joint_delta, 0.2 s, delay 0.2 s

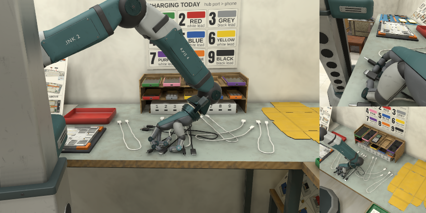R joints 76 56 85 90 -129, 118 -377 819, -54 25 -80, 41 91 1, 12, tips 18 29 106, 17 67 110, 7 43 74. Torso joints 585. Base. Camera -589 -264 1178, 95 -14 -29, -15 -99 -3

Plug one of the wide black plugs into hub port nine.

R499504499496501499t501500501i500499498m500500500 B500500500
